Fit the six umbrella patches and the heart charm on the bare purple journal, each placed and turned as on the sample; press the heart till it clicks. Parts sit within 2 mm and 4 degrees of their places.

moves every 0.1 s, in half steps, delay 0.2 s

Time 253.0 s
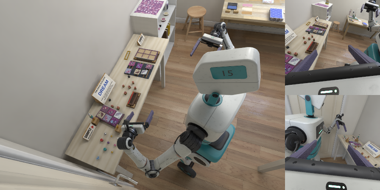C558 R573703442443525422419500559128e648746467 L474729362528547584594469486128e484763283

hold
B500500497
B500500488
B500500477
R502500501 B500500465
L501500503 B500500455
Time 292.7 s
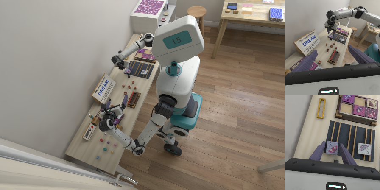C558 R434780502514588545595501470059e489710507 L432729390505547588594469511128e462763316

R503524499500498500500
R501518498
R501512498
hold
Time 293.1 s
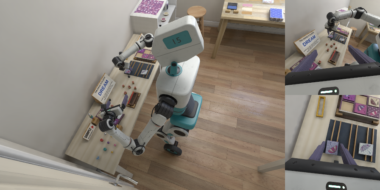C558 R434784502513588546596501471059e489712508 L432729390505547588594469511128e462763316

R500502500
R500500500500500500493
hold
hold
R498500499500500500504
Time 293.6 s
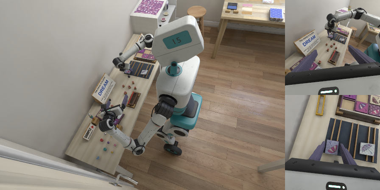C558 R434785502513588546596501471059e489712508 L432729390505547588594469511128e462763316

hold
R500500500500500500493
hold
hold
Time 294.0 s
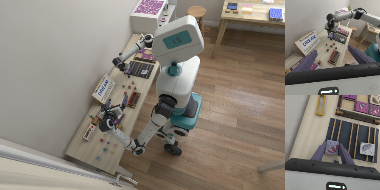C558 R434785502513588546596501471052e489712507 L432729390505547588594469511128e462763316

hold
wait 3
R502488501500498500500
R506476506500494500500
R519466523499482502500
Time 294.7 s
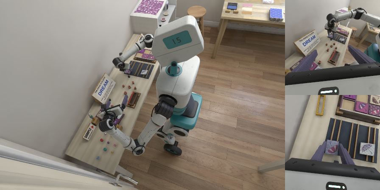C558 R434785502513588546596501471051e489712507 L432729390505547588594469511128e462763316

R536464541499468502500
R550468561499454502500
R560474573497442501500
R567482580497434498500
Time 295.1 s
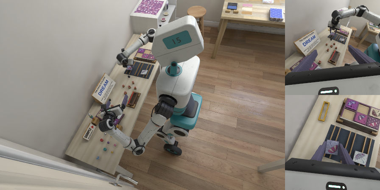C558 R440777508503588547599502489051e496707516 L432729390505547588594469511128e462763316

R573488583497430498500
R573494585497430501500
R573498585497430501500
R572502585497430498500
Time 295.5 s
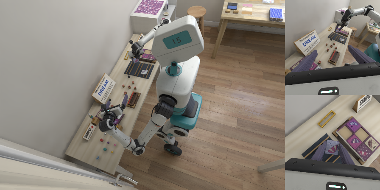C558 R454774526480589541592503539051e524704538 L432729390505547588594468511128e462763317

R568504583497432498500
R562508577497440501500
R555514568498448499500
R542516552498460499500
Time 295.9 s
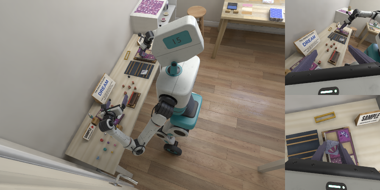C558 R469774544463590523561505579051e563711545 L432729390505547588594468511128e462763317

R528516536500472500500
R516514521501484498500
R508512509501494498500
R503508502
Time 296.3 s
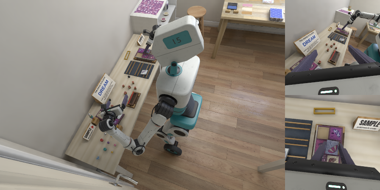C558 R477778555458590511537506593051e580715541 L432729390505547588594469511128e462763316

hold
hold
hold
R500506500500498500500
R500510500
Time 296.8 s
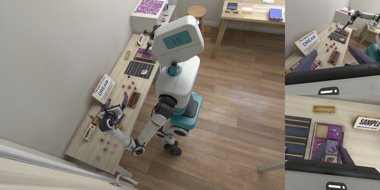C558 R477779555458590511537506593051e580715541 L432729390505547588594469511128e462763316

R501510498
R500508500
R498506503
R495502509501500503500
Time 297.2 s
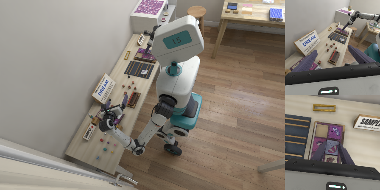C558 R477781555458590510536506593051e580715541 L432729390505547588594469511128e462763316

R498502508502500504500
R500502504504500505500
R500502500503500506500
R500502500503500506514
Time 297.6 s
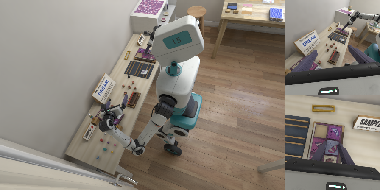C558 R477781556456589512536505593051e581716541 L432729389505547588594469511128e462763316

R500502500502500504508
R500500500
hold
hold
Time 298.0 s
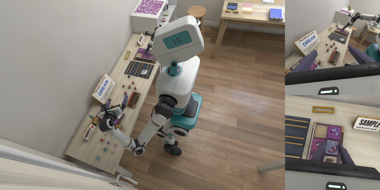C558 R477782556453587513536505593061e583716540 L432729390505547588594469511128e462763316

hold
hold
hold
R499490493499500497500
R498478483499500495500
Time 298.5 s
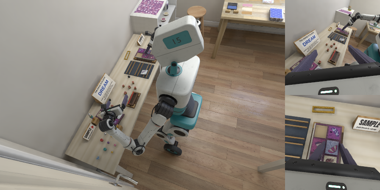C558 R477782556453587513536505593059e583716540 L432729390505547588594469511128e462763316

R494474458496498486500
R491476431492498477500
R487480405490498469500e416470519
R486486391489498464500e393460517
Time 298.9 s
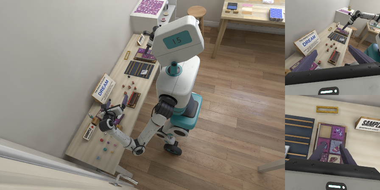C558 R476777547462592510535505593059e576714542 L432729390505547588594469511128e462763316

R486494384490498462500e379458510
R487502382488498461500e372464498
R488506383488498461500e373468488
R492510385489498464500
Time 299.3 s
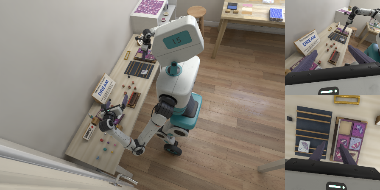C558 R473775526485599503535502594059e558708545 L432729390505547588594469511128e462763316

R494514393489498466500
R494516405490498469500
R494518430492498477500
R494518453495500485500
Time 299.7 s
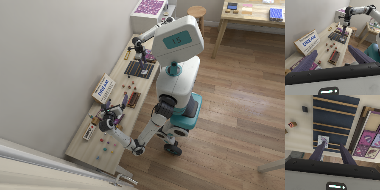C558 R471778499516599494534500594059e526703538 L432729390505547588594469511128e462763316

R498514476495500493500
R500512491498500496500
hold
hold
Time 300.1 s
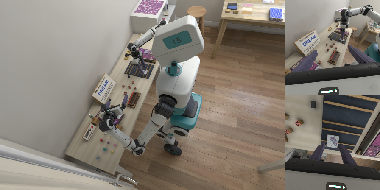C558 R471782493523597492534500594059e519705535 L432729390505547588594469511128e462763316

hold
R496512502501500503500
R495524501500500504500
R497526501
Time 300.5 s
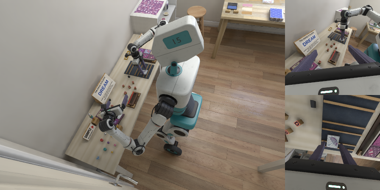C558 R470782493523597492534500594059e519705535 L432729390505547588594469511128e462763316

R500522500
R498514499
R499508497
hold
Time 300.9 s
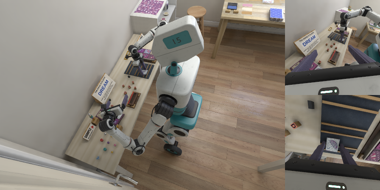C558 R470787493522597492534501594059e518707535 L432729390505547588594469511128e462763316

hold
R500500500500500500493
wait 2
R500500500500500500504
R500500500500500500493
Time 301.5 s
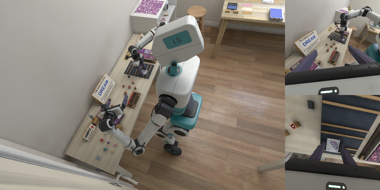C558 R470788493522597492534501594057e518708535 L432729390505547588594469511128e462763316

hold
hold
R500500500500500500504
R500500500500500500504
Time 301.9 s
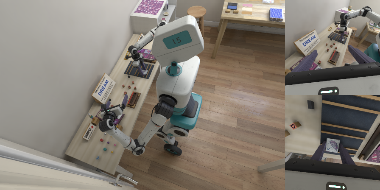C558 R470788493522597492534501594051e518708535 L432729390505547588594469511128e462763316

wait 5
R500486504500496500500
R498472508500488500500
R496466519501470503500
R494466531501450503500
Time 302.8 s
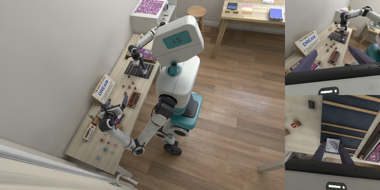C558 R470785493522597492530501595051e519706535 L432729390505547588594469511128e462763316

R490472542500434504500e503484499
R489478547498426503500e506486501
R491484548498422503500e511490504
R491486548498420503500
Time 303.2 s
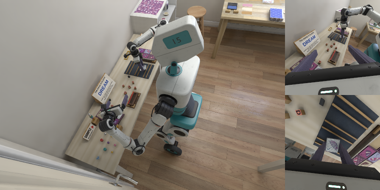C558 R468779500520598501492501600051e519704535 L432729390505547588594469511128e462763316

R490488550498422503500
R488492549495422504500
R488494549496422502500
R491496548496422502500
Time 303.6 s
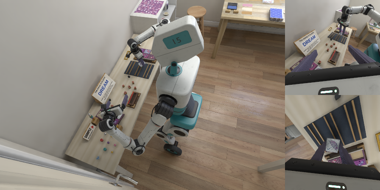C558 R465776511514599509432503573051e524703537 L432729390505547588594469511128e462763316

R491496548495420501500
R491498548496420500500e526502510
R491498548496422500500e529496510
R490498550496422500500
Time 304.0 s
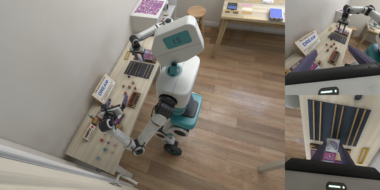C558 R463775520507599511404503529051e528704540 L432729390505547588594469511128e462763316

R490500550497422498500
R488502549497422498500
R488502549498420496500
R488504546498420496500
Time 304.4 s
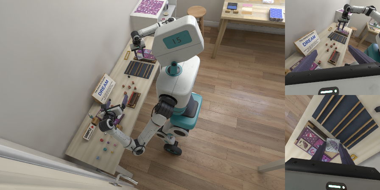C558 R462775530501599510404504471051e534705541 L432729390505547588594469511128e462763316

R488508546498422496500
R490510545499426497500
R493514537499438497500
R495516529499452497500
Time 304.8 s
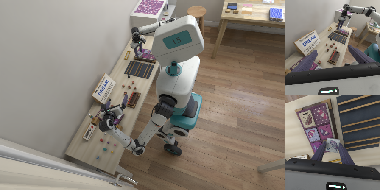C558 R460776540498600507437505422051e536707542 L432729390505547588594469511128e462763317

R496516516501472498500
R497514505
R500508500502496501500
R500502500500498500500
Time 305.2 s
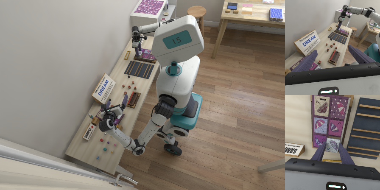C558 R459780546498600507463505407051e536709542 L432729390505547588594469511128e462763317

hold
hold
R500508500
R501516498
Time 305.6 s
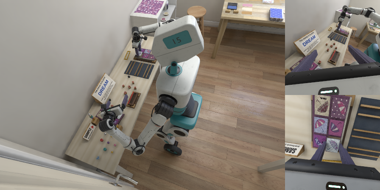C558 R459780546498600507464505407051e536709542 L432729390505547588594469511128e462763317

R501516498
R501512498e498494499
R502506497e500496500
R502504492499500497500e498500499
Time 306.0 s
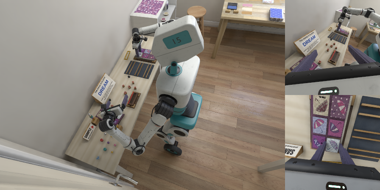C558 R459783546498600507463505407051e536709542 L432729390505547588594469511128e462763316

R503506490
R504504493497500494500
R504504493495498493500
R501504498497498494515
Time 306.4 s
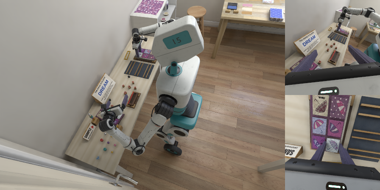C558 R459783545499600506463505407051e535709542 L432729390505547588594469511128e462763317

R501502498498500496508
hold
hold
R500502500
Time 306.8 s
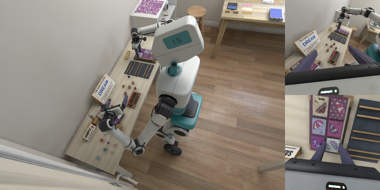C558 R460783544503600504464504407051e533709542 L432729390505547588594469511128e462763316

R498502499
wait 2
R498488499 L492504486e511494481
R500470496499506497500 L485506473500498500500e519488467
R503450490499520495500 L490504478e514490476
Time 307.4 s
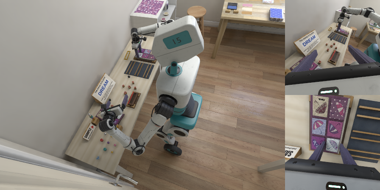C558 R460783544503600503464504407059e533709542 L432729389505547588594469511128e463762315

R503438486496538491500 L494504487500498500500e511494485
R506438481491554488500 L481512461497490501500e531486462
R510444474489566487500 L463524424492480502460e554474434
R513452468486572488500 L450532402489470503460e565476434
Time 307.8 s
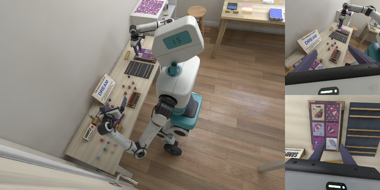C558 R460774542507600501450504413059e531706540 L429730385504547588594469512128e465761311

R513458468484574488500 L446536398485460503460e559490458
R512464470482574492500 L443540398480450503460e558496466
R512468470481572494500 L445542399479444500460e552500477
R515470469481572496500 L445544399476438498460
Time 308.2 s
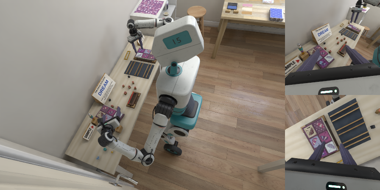C558 R462762535512598483410503456059e530702540 L418737363480555581588473539088e481757298

R512472470480574498500 L442546400475434495460
R514476471480574503500 L442550400475430491465
R512476470481574505500 L444552401476428486500
R512474470480572507500 L448554401478426483500
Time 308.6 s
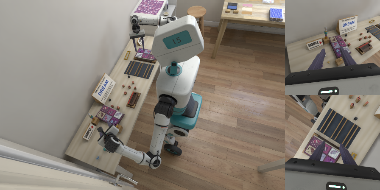C558 R464755529499594466401503510059e542703543 L406747341450568554559481578039e488758295

R512474470482572508500 L449558404480424482500
R512474470484574512500 L451562408482424478500
R512476470486574513500 L454562414485428478500
R512476470487572515500 L462560430490438481500
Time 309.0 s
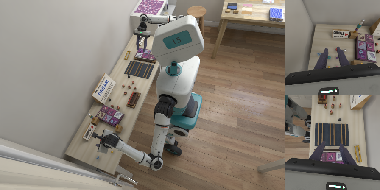C558 R467750523473588462420501560059e562707545 L395759320442581512507490599036e487750291

R511476469488572516500 L471558446495452485500
R511478472491566516500 L483548465496468491500
R511478476494556515500 L490536481499482495500
R507480483497540510500 L494524494
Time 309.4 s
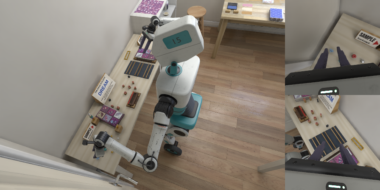C558 R470744518445580478464500593059e580713541 L387772306455588485466499594036e481741289

R503484490497524505500 L497512501
R500492496
hold
R500500500500500500500
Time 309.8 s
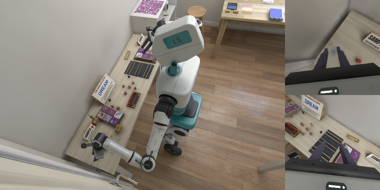C558 R471741515435576492488501599059e583714540 L386776304457589482461500592036e480741289

hold
hold
L499498502501504498500
L499496502503512495500
L496504502503522490500
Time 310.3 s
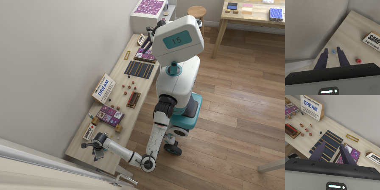C558 R472740515435576492489501599059e583714540 L386776305457589483462500592036e480741289

L498516503504532484500
L498524503504530484500
L498526503502524488500
L498522503501514494500
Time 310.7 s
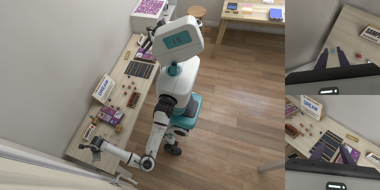C558 R472740515435576492489501599059e583714540 L386779305464593493481500598036e479737288

L499514502
L500508500500502500500
hold
hold
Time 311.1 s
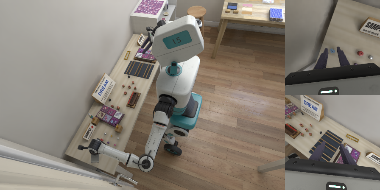C558 R472740515435576492489501599059e583714540 L386782306467594496487500599036e478737288

hold
L500510500
L503522499
L503530499
L503528499
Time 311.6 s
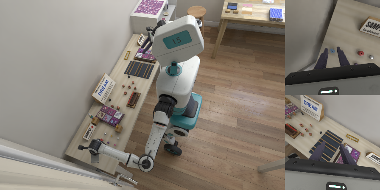C558 R472740515435576492489501599059e583714540 L386783306466594496488500599036e478737288

L501522498
L500514500
hold
L500502500
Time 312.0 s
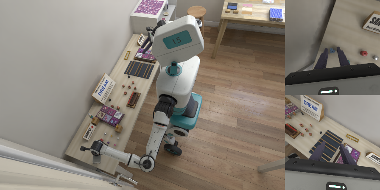C558 R472740515435576492489501599059e583714540 L386789306466594496488500599036e480740289

L500502500500500500493
hold
hold
hold
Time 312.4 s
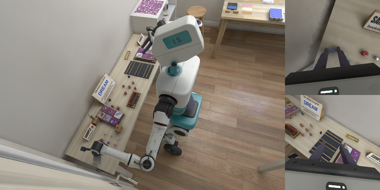C558 R472740515435576492489501599059e583714540 L386790306467594496488500599036e480740289

L500498500500500500493
hold
L500500500500500500493
L500500500
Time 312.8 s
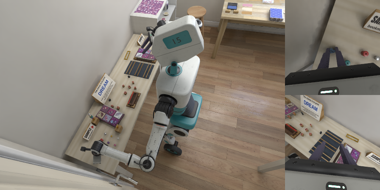C558 R472740515435576492489501599059e583714540 L386790306467594496488500599022e480740289

hold
hold
L500486500500500500493
L500470500500498500504
L503446506500494500500
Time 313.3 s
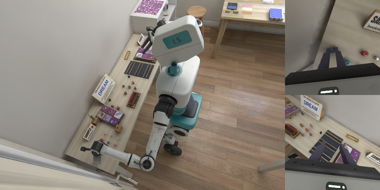C558 R472740515435576492489501599059e583714540 L386790306467594496488500599020e480740289

L506428513500486500500
L518420529500464500500
L530424545500444500500
L537434553500436500500
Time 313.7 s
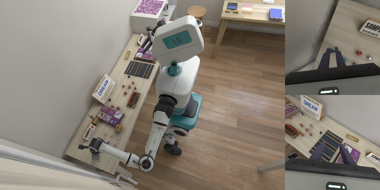C558 R472740515435576492489501599059e583714540 L387777308467594493479500598020e477733288

L540446551501434498500
L541454549501432498500e480322519
L541458553503428499500e470350545
L541464562503428499500
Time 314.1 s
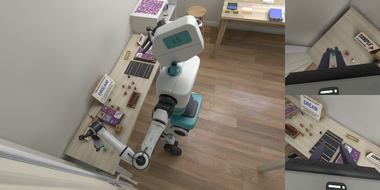C558 R471740515435576492489501599059e583713540 L395763318473594477436500576020e472703289

L541464562503428499500
L541466558503428499500
L540468555503428499500
L536474550503436499500
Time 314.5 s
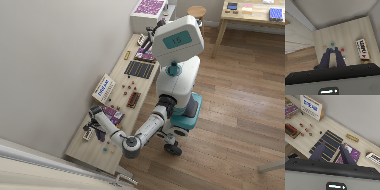C558 R471740515435576492489501599059e583714540 L403756330486594468408500539020e466685299

L529478542501446498500
L518486529500462500500
L511494518500476500500e493494512
L507498508500488500500
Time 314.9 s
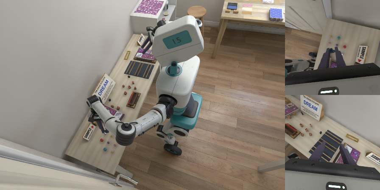C558 R472740515435576492489501599059e583714540 L411750341503594466400500492020e461674311

hold
hold
hold
B500500497
